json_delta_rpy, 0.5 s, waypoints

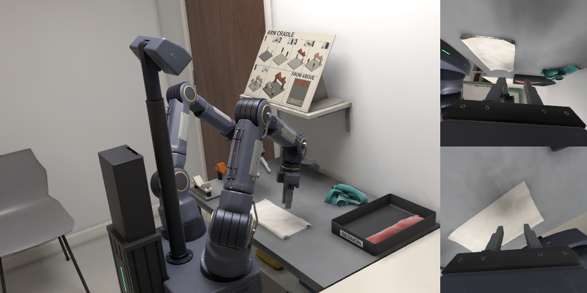R 404 -16 83, -23 -3 -97, -44 -89 13, 43. L 453 193 118, 0 -81 -59, 100 0 0, 44. Base. Camera -540 -1269 913, 46 82 -35, 85 -52 -11

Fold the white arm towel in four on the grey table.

{"right": {"position": {"x": -16.4, "y": 29.6, "z": 3.9}, "rotation": {"roll": 1.8, "pitch": -9.9, "yaw": 19.6}, "grip": 0.42}, "left": {"position": {"x": 0.1, "y": 0.4, "z": -0.3}, "rotation": {"roll": 0.1, "pitch": 0.0, "yaw": 0.0}}, "base": {"forward": 0.1, "left": -0.3, "turn_left": 0.0}}
